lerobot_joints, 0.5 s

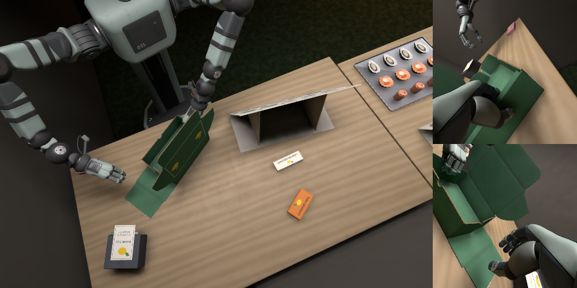R joints 147 44 -27 105 -37 -16 -73, 483 -363 906, 20 15 -97, 77 59 25, 28, tips 13 19 105, 17 60 105, 3 59 105, -10 60 102. L joints 116 14 39 111 5 2 -71, 429 -27 834, 1 -3 -100, -28 96 -3, 2, tips 13 -35 103, 17 -51 104, 3 -50 104, -10 -49 101. Torso joints 685. Base. Camera 883 -129 1732, -33 15 -93, 54 84 -6
{"right_j1.pos": 147.3, "right_j2.pos": 43.6, "right_j3.pos": -26.6, "right_j4.pos": 105.2, "right_j5.pos": -37.1, "right_j6.pos": -15.6, "right_j7.pos": -73.0, "right_grip.pos": 35, "right_thumb_x.pos": 13.0, "right_thumb_y.pos": 18.6, "right_thumb_z.pos": 104.7, "right_index_x.pos": 17.4, "right_index_y.pos": 59.6, "right_index_z.pos": 105.1, "right_middle_x.pos": 3.0, "right_middle_y.pos": 59.4, "right_middle_z.pos": 105.4, "right_ring_x.pos": -10.2, "right_ring_y.pos": 60.3, "right_ring_z.pos": 101.6, "left_j1.pos": 115.9, "left_j2.pos": 13.7, "left_j3.pos": 39.5, "left_j4.pos": 110.8, "left_j5.pos": 4.6, "left_j6.pos": 2.3, "left_j7.pos": -71.1, "left_grip.pos": 3, "left_thumb_x.pos": 13.4, "left_thumb_y.pos": -35.1, "left_thumb_z.pos": 102.8, "left_index_x.pos": 17.0, "left_index_y.pos": -50.5, "left_index_z.pos": 104.4, "left_middle_x.pos": 3.4, "left_middle_y.pos": -49.8, "left_middle_z.pos": 103.9, "left_ring_x.pos": -9.8, "left_ring_y.pos": -48.7, "left_ring_z.pos": 100.9, "t1.pos": 684.6, "forward.pos": 0.0, "left.pos": 0.0, "turn_left.pos": 0.0}

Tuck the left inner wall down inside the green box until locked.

{"right_j1.pos": 149.6, "right_j2.pos": 56.5, "right_j3.pos": -37.7, "right_j4.pos": 105.4, "right_j5.pos": -42.8, "right_j6.pos": -12.3, "right_j7.pos": -81.8, "right_grip.pos": 35, "right_thumb_x.pos": 13.0, "right_thumb_y.pos": 18.5, "right_thumb_z.pos": 104.7, "right_index_x.pos": 17.4, "right_index_y.pos": 59.7, "right_index_z.pos": 105.0, "right_middle_x.pos": 3.0, "right_middle_y.pos": 58.6, "right_middle_z.pos": 105.2, "right_ring_x.pos": -10.2, "right_ring_y.pos": 60.3, "right_ring_z.pos": 101.6, "left_j1.pos": 115.9, "left_j2.pos": 13.7, "left_j3.pos": 39.4, "left_j4.pos": 110.8, "left_j5.pos": 4.6, "left_j6.pos": 2.3, "left_j7.pos": -71.2, "left_grip.pos": 0, "left_thumb_x.pos": 14.7, "left_thumb_y.pos": -66.1, "left_thumb_z.pos": 83.7, "left_index_x.pos": 16.6, "left_index_y.pos": -27.5, "left_index_z.pos": 92.5, "left_middle_x.pos": 3.7, "left_middle_y.pos": -39.3, "left_middle_z.pos": 98.4, "left_ring_x.pos": -9.4, "left_ring_y.pos": -44.1, "left_ring_z.pos": 99.0, "t1.pos": 684.7, "forward.pos": 0.0, "left.pos": 0.0, "turn_left.pos": 0.0}
